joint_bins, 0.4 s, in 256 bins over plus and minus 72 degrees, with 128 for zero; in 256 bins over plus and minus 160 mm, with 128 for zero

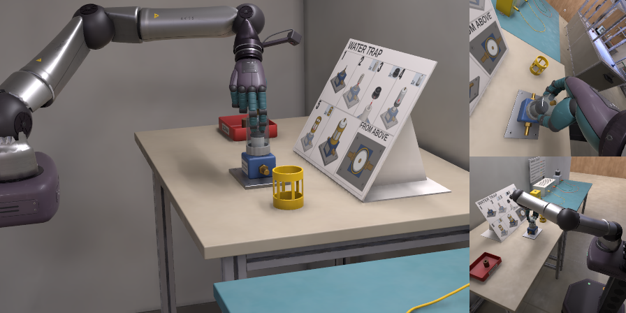R joints -49 64 -81 71 26 88 86, 582 1 123, 0 -1 -100, -27 -96 1, 41, tips 15 19 124, 25 75 125, 6 75 126, -10 43 56, -22 42 51. Torso joints 597. Base. Camera 138 -1566 494, 23 94 -26, 97 -25 -3

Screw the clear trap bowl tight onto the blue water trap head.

137 132 128 116 133 147 147 70 129 130 127 128 127 128 128 127 128 128 128 128 128 128 128 128 128 128 128
